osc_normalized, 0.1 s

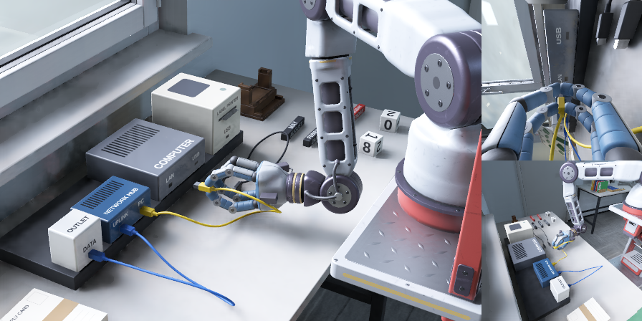R 692 -141 812, 96 28 -10, -10 -2 -99, 0, tips 18 -6 142, 18 4 141, -18 10 144, -18 -11 144. Base. Camera 11 1011 1661, 41 -76 -51, -87 -49 2

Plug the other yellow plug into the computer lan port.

[0.001, 0.001, -0.006, 0.000, 0.000, 0.000, 1.00, 0.000, 0.000, 0.000, 0.000, 0.000, 0.000, 0.000, 0.000, 0.000, 0.000, 0.000, 0.000, 0.000, 0.000, 0.000]
